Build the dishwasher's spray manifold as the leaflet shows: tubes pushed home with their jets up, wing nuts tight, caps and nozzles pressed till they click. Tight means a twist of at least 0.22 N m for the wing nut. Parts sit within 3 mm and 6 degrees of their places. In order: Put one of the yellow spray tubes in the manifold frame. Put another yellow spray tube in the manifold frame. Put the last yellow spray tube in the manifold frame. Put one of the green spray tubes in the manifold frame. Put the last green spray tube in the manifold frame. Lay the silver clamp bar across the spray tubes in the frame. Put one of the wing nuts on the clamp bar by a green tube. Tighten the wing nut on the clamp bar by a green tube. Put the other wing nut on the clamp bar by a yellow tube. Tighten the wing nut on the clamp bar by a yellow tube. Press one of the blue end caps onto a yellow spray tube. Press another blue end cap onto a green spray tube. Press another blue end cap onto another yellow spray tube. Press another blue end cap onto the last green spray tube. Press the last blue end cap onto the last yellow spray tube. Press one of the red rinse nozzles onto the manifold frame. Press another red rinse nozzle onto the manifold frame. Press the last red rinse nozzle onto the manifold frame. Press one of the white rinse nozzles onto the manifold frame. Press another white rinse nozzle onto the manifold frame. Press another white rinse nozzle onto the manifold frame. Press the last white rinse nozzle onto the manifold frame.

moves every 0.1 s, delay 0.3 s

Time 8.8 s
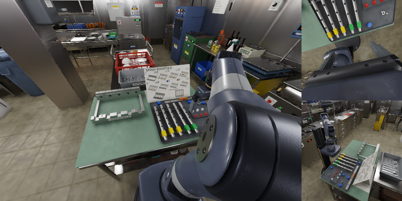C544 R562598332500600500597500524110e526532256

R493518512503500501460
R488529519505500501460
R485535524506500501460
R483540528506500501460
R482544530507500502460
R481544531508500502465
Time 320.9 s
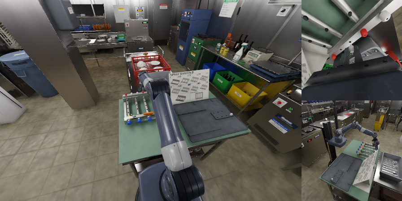C544 R491654442513588545404500528017e507576339

hold
hold
R502499499
hold
R502500499
hold
R501499499
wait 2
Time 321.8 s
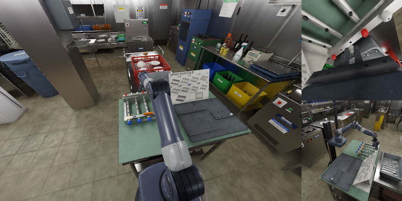C544 R491655442513588545404500528017e507576339

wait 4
R501500499
R501502500
R501503500
R500503500
R500502500
R501502499
R501501499
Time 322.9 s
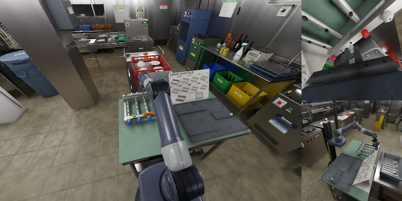C544 R491655443513589545404500528017e507576340

R501501499
R501502499
R501503499
R501504499
R501505499
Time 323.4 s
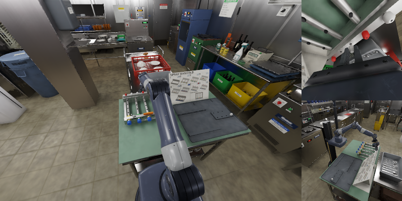C544 R491657443513588545404500528017e507577340

R501505499
R501506499
R500508499
R500509499
R500509499
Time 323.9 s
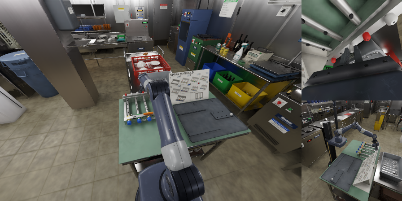C544 R491659443513588545404500528017e507578341

R500507499
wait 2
R501503499
R501501499499500501514
R501500499500500501511
R501499499500500500500
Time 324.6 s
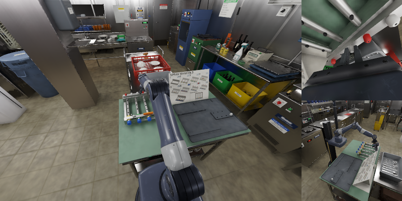C544 R491660443513588546404500528017e507578341

hold
R500497499
R501491499
R503483498
R510479494500502500500
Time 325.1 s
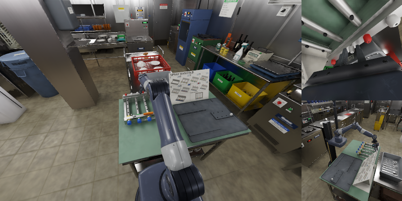C544 R491660443513588545404500528028e507578341

R518481489500503500500
R531489483499505501500
R542497478499507501500
R550502473499509501500
R555503469499509501500
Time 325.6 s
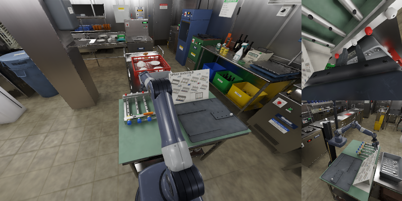C544 R495653440514588545405500530028e509572338

R557503468498510501500
R558503469498510501500
R559504471499510500500
R561504472499510500500
R562504474499510500500
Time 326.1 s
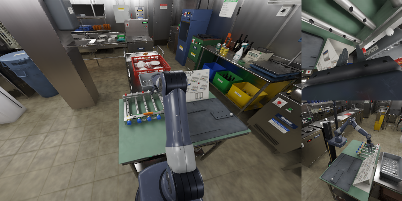C544 R522653427519590540411499545028e521559330

R562504477499510500500
R562504480499511500500
R564505481499511499500
R564505483500510499500
R565504484500511499500
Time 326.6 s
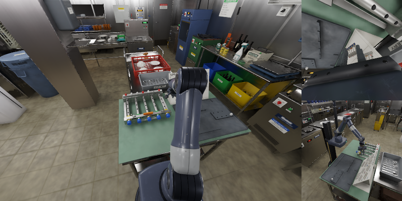C544 R555656413525590535420499561028e535554324

R563503486500511499500
R564504486501511498500
R563504486501510498500
R562503486500510499500
R562503487500510499500
